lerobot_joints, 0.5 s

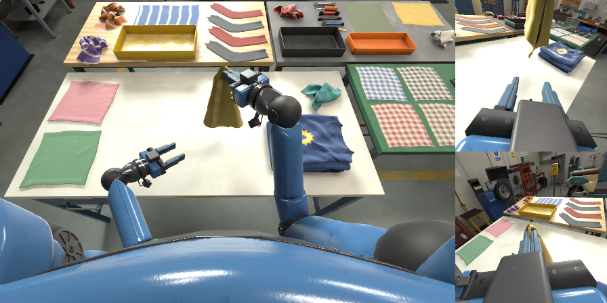R joints -16 10 131 21 -67 -13, 571 -4 1243, 80 56 -23, 57 -82 0, 3. L joints 29 -13 109 70 -82 -81, 457 189 989, 61 -72 -31, -76 -65 -1, 50. Torso joints 759. Base. Head 0 62. Camera 95 0 1666, 47 0 -88, 0 -100 0
{"right_j1.pos": -15.5, "right_j2.pos": 9.7, "right_j3.pos": 131.4, "right_j4.pos": 20.8, "right_j5.pos": -66.9, "right_j6.pos": -13.0, "right_grip.pos": 3, "left_j1.pos": 29.2, "left_j2.pos": -12.9, "left_j3.pos": 109.2, "left_j4.pos": 70.4, "left_j5.pos": -81.5, "left_j6.pos": -80.8, "left_grip.pos": 53, "t1.pos": 758.9, "forward.pos": 0.0, "left.pos": 0.0, "turn_left.pos": 0.0, "pan.pos": 0.0, "tilt.pos": 61.8}

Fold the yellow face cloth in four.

{"right_j1.pos": -15.6, "right_j2.pos": 9.7, "right_j3.pos": 131.5, "right_j4.pos": 20.6, "right_j5.pos": -66.9, "right_j6.pos": -12.9, "right_grip.pos": 0, "left_j1.pos": 29.2, "left_j2.pos": -12.9, "left_j3.pos": 109.2, "left_j4.pos": 70.4, "left_j5.pos": -81.5, "left_j6.pos": -80.8, "left_grip.pos": 53, "t1.pos": 758.9, "forward.pos": 0.1, "left.pos": -0.2, "turn_left.pos": 0.0, "pan.pos": 0.0, "tilt.pos": 61.8}
